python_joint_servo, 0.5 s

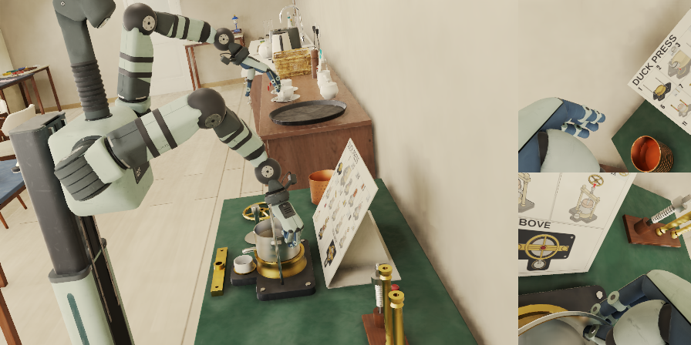R joints 112 -11 39 86 56 -15 58, 490 -43 115, -17 21 -96, 55 -79 -27, 0, tips 13 33 104, 21 42 106, 5 44 104, -8 36 47. L joints 166 -7 -47 110 -43 -25 -9, 461 357 446, 0 0 -100, -100 0 0, 81, tips 13 10 103, 18 -89 104, 3 -89 105, -11 -90 102. Torso joints 728. Base. Camera 520 -1229 759, -7 94 -34, 99 1 -15
right.servo_j([1.952, -0.199, 0.687, 1.504, 0.979, -0.258, 1.008])
right.gripper.move(0.000)
right.move_thumb(0.013, 0.033, 0.104)
right.move_index(0.021, 0.042, 0.106)
right.move_middle(0.005, 0.044, 0.104)
right.move_ring(-0.008, 0.036, 0.047)
left.servo_j([2.905, -0.115, -0.819, 1.924, -0.747, -0.442, -0.159])
left.gripper.move(0.081)
left.move_thumb(0.013, 0.010, 0.103)
left.move_index(0.018, -0.089, 0.104)
left.move_middle(0.003, -0.089, 0.105)
left.move_ring(-0.011, -0.090, 0.102)
torso.move(0.728)
base.move(0.000, 0.000, 0.000)

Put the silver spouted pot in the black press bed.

right.servo_j([1.932, -0.200, 0.678, 1.491, 0.968, -0.251, 1.005])
right.move_thumb(0.021, 0.073, 0.076)
right.move_index(0.012, 0.019, 0.092)
right.move_middle(0.003, 0.023, 0.089)
right.move_ring(-0.008, 0.037, 0.047)
